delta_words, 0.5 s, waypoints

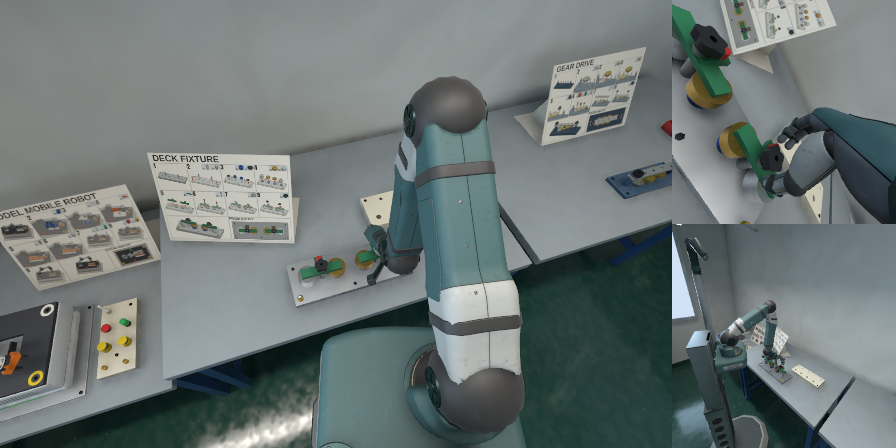R 129 830 437, 25 95 18, -48 -4 88, 51, tips 14 13 124, 24 80 125, 6 80 125. Base. Head 2 58. Camera 947, 0 85 53, 100 0 0

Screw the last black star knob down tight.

R left 1 down 6 near 1 tipaway 6 ccw 14 tipright 11 close 15t501506500i500491500m500491500 B500500500 E500499
